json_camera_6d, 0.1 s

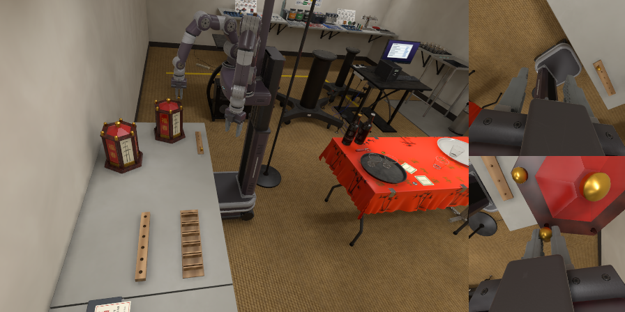R -362 -389 1729, -13 76 63, -99 -4 -15, 16. L -8 -127 1361, -13 76 63, -81 -45 37, 56. Base. Camera 1105, 13 -76 -63
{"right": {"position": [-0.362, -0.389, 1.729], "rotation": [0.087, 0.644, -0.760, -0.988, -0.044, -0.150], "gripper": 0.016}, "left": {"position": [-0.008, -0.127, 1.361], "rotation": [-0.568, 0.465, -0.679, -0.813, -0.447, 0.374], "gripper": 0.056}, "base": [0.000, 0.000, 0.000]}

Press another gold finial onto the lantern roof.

{"right": {"position": [-0.362, -0.391, 1.728], "rotation": [0.087, 0.643, -0.761, -0.988, -0.044, -0.150], "gripper": 0.000}, "left": {"position": [-0.008, -0.127, 1.361], "rotation": [-0.568, 0.465, -0.679, -0.812, -0.448, 0.373], "gripper": 0.056}, "base": [0.000, 0.000, 0.000]}
